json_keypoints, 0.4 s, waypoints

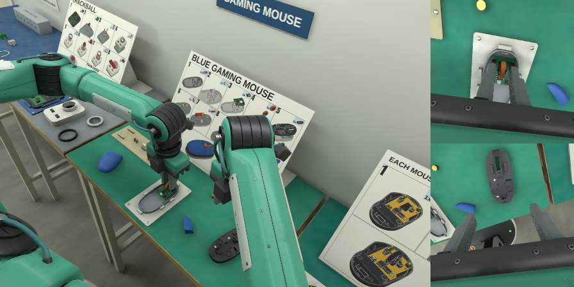R 424 -421 953, 0 0 -100, -33 -94 0, 78. L 483 -200 841, 0 0 -100, -14 -99 0, 20. Camera 76 -563 1478, 65 37 -67, 55 -83 7
{"right": {"points": [424.1, -420.8, 1072.7, 440.7, -374.3, 952.8, 407.9, -467.0, 952.6]}, "left": {"points": [482.4, -200.2, 960.5, 479.9, -219.4, 840.4, 485.5, -180.2, 840.6]}}

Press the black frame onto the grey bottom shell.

{"right": {"points": [424.2, -421.0, 1072.6, 440.7, -374.4, 952.7, 407.9, -467.1, 952.5]}, "left": {"points": [485.2, -192.8, 978.1, 482.4, -213.4, 858.0, 488.5, -171.2, 858.2]}}
